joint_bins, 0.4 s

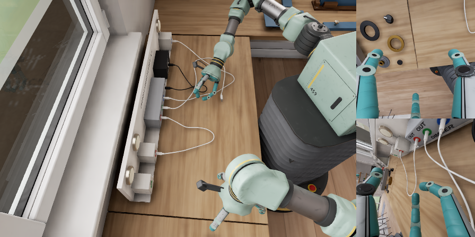R joints 98 81 -130 127 -9 -8 -87, 463 -266 798, 67 60 -45, -39 -23 -89, 62, tips 0 -83 146, 15 9 146, -15 9 146. L joints 116 34 -102 75 -112 121 -92, 561 242 991, 0 0 -100, 0 -100 0, 142, tips 0 82 147, 71 -41 147, -71 -41 147. Torso joints 219. Base. Camera 716 337 1690, -11 -50 -86, -96 29 -4

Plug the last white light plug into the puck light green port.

175 139 83 124 35 180 166 112 128 128 128 128 128 128 128 128 128 128 128 128 128 128 128 128 255 128 128 128 128 128 128 128 128 128 128 128 128 128
